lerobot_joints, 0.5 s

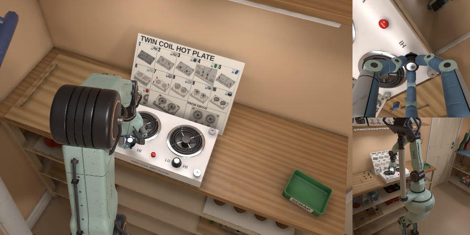R joints -16 2 129 -4 41 -95, 321 91 120, 1 0 -100, -39 92 0, 21, tips 0 -17 146, 16 8 145, -18 11 147. Torso joints 275. Base. Camera -177 -218 1030, 57 17 -80, 35 -94 5
{"j1.pos": -15.8, "j2.pos": 1.6, "j3.pos": 128.9, "j4.pos": -3.5, "j5.pos": 41.3, "j6.pos": -94.5, "grip.pos": 15, "thumb_x.pos": 0.0, "thumb_y.pos": -16.9, "thumb_z.pos": 145.6, "index_x.pos": 15.7, "index_y.pos": 8.0, "index_z.pos": 145.3, "middle_x.pos": -17.8, "middle_y.pos": 10.6, "middle_z.pos": 146.7, "t1.pos": 274.7, "forward.pos": 0.0, "left.pos": 0.0, "turn_left.pos": 0.0}

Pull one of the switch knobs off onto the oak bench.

{"j1.pos": -0.4, "j2.pos": 0.2, "j3.pos": 127.3, "j4.pos": -0.1, "j5.pos": 44.0, "j6.pos": -112.3, "grip.pos": 4, "thumb_x.pos": 0.0, "thumb_y.pos": -5.8, "thumb_z.pos": 140.5, "index_x.pos": -0.3, "index_y.pos": 2.5, "index_z.pos": 137.8, "middle_x.pos": 0.7, "middle_y.pos": -1.9, "middle_z.pos": 136.2, "t1.pos": 274.7, "forward.pos": 0.0, "left.pos": 0.0, "turn_left.pos": 0.0}
